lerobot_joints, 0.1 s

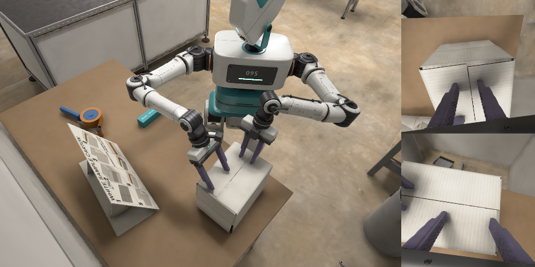R joints 92 45 -82 97 -85 69 -4, 550 -113 989, 29 42 -86, 83 -56 0, 90. L joints 93 19 -77 103 83 -93 50, 450 -2 988, 23 -14 -96, 56 83 1, 40. Torso joints 324. Base. Camera 1043 -171 1853, -63 -2 -78, -7 100 3
{"right_j1.pos": 92.1, "right_j2.pos": 45.0, "right_j3.pos": -81.7, "right_j4.pos": 97.3, "right_j5.pos": -85.3, "right_j6.pos": 68.8, "right_j7.pos": -3.7, "right_grip.pos": 70, "left_j1.pos": 92.6, "left_j2.pos": 19.0, "left_j3.pos": -77.0, "left_j4.pos": 103.2, "left_j5.pos": 83.2, "left_j6.pos": -93.3, "left_j7.pos": 49.6, "left_grip.pos": 31, "t1.pos": 324.3, "forward.pos": 0.0, "left.pos": 0.0, "turn_left.pos": 0.0}

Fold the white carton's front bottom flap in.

{"right_j1.pos": 91.4, "right_j2.pos": 44.6, "right_j3.pos": -82.4, "right_j4.pos": 97.0, "right_j5.pos": -85.8, "right_j6.pos": 68.5, "right_j7.pos": -3.7, "right_grip.pos": 70, "left_j1.pos": 91.9, "left_j2.pos": 18.9, "left_j3.pos": -77.5, "left_j4.pos": 102.7, "left_j5.pos": 83.0, "left_j6.pos": -92.6, "left_j7.pos": 49.1, "left_grip.pos": 31, "t1.pos": 323.0, "forward.pos": 0.0, "left.pos": 0.0, "turn_left.pos": 0.0}
